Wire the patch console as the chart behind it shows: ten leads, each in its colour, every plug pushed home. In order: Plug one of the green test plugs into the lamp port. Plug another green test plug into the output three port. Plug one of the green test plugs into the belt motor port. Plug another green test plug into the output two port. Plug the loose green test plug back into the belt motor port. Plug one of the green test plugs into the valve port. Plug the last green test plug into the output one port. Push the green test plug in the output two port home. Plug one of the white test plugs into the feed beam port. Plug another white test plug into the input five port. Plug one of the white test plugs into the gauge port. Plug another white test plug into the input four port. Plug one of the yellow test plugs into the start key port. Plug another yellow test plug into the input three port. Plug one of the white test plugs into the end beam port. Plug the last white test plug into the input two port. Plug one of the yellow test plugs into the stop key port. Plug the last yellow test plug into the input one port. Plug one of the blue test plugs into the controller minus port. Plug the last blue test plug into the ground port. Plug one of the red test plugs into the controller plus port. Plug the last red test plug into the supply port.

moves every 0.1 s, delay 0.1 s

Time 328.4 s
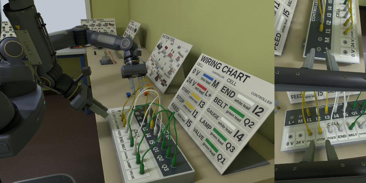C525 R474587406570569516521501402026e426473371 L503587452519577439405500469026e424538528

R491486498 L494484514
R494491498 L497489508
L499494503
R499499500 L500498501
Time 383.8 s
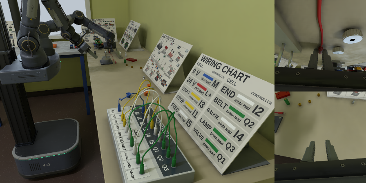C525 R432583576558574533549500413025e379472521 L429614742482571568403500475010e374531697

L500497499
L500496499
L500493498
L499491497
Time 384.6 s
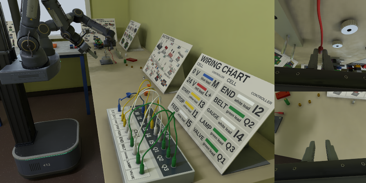C525 R432583576558574533549500413025e379472521 L430608740483572567403500475010e373527697

L502476489495500498500
L502472488494500497500
L503469484492500497500
L504467481491499496500
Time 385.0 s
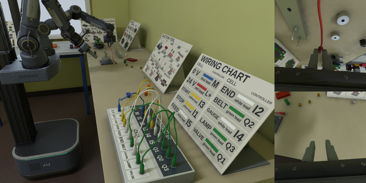C525 R432583576558574533549500413025e379472521 L431596735486579560403502475010e368518697

L506466478490499496500
L507465477489500495500e490485500
L507465475488500495500
L506466474487500494500
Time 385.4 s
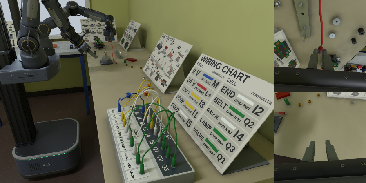C525 R432583575558574533549500413025e380472521 L434583726491588547404505474010e363511697

L507467472487499494500
L507468472487499494500
L508468471487500494500
L508470470487500495500
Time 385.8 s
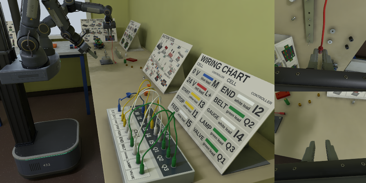C525 R432583575558574533549500413025e380472521 L438569714499595530404508472010e360505695

L508470469487500495500e498496499
L508472469487500494500
L508472469487499494500
L509474468488499495500
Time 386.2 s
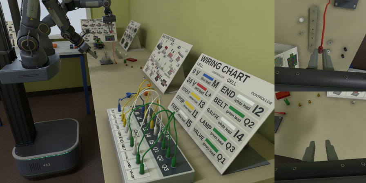C525 R432583576558574533549500413025e380472521 L441558702507599512405511470010e359503695

L510474467488500495500
L510475467489500495500
L509477469490500495500
L509478468490500495500e505501496
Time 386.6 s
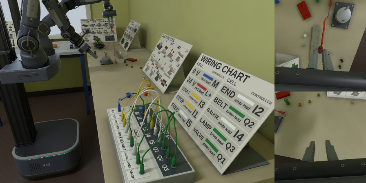C525 R432583575558574533549500413025e380472521 L446548688514599497406512468010e360501692

L508479470490500496500
L507478471491500496500
L507478473493500496500
L507478475494500495500
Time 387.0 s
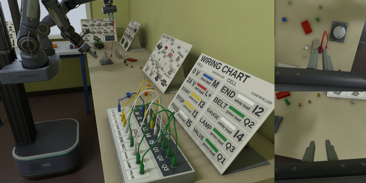C525 R432583576558574533550500413025e379472521 L449540678519597486407513466010e362501691

L506479476495500495500
L505480477496500496500
L504480478498500496500
L503480479499500496500
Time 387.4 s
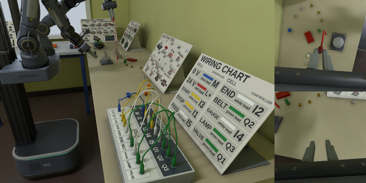C525 R432583575558574533549500413025e379472521 L452531667526594479408517465010e363498687

L502480479500500496500
L502480477500500496500
L502480475501499496500e503494491
L502481475502499496500
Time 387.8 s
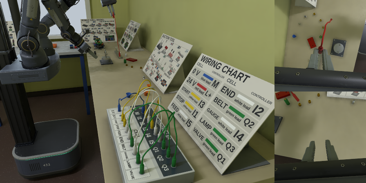C525 R432583575558574533549500413025e379472521 L454523658531593480409523465010e363495684

L501483474503500495500
L500484472503500495500
L499486470503500495500
L499488467503500496500
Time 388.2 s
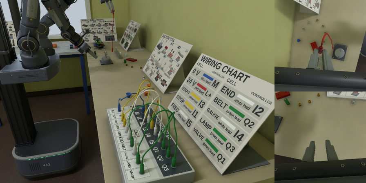C525 R432583575558574533549500413025e379472521 L454516647537591484411530466010e363491679

L499489464503500496500
L498490462503500495500
L496491462502500495500e504494487
L495492462502500495500
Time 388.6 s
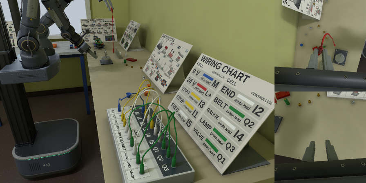C525 R432583575558574533549500413025e379472521 L454513632543589488413537467010e364487673

L496493462502500496500
L496493463502500496500
L497492465502500496500
L498492466502500496500
